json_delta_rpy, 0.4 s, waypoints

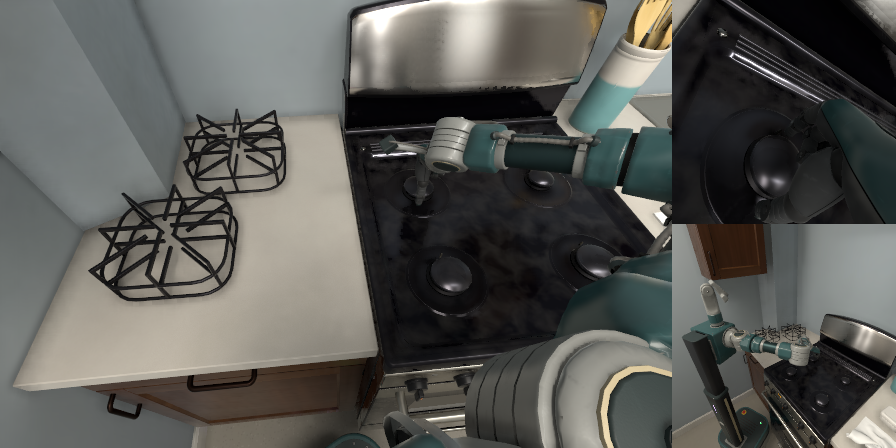R 472 -476 21, 0 0 -100, 76 -65 -1, 52, tips 15 1 124, 15 93 125, 6 43 74, -10 40 65, -21 39 59. Base. Head -31 52. Camera 117 -44 555, 53 -31 -79, -51 -86 0

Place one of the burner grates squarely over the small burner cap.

{"arm": {"position": {"x": 0.3, "y": -0.2, "z": 57.8}, "rotation": {"roll": -0.2, "pitch": -0.4, "yaw": 0.5}, "grip": 0.56, "thumb": {"thumb_x": 0.0, "thumb_y": -2.2, "thumb_z": 0.0}, "index": {"index_x": 0.0, "index_y": 2.1, "index_z": 0.0}, "middle": {"middle_x": 0.0, "middle_y": 0.7, "middle_z": -0.6}, "ring": {"ring_x": 0.0, "ring_y": 0.0, "ring_z": 0.2}, "little": {"little_x": 0.0, "little_y": 0.0, "little_z": 1.0}}, "base": {"forward": -0.1, "left": 0.3, "turn_left": 0.0}}
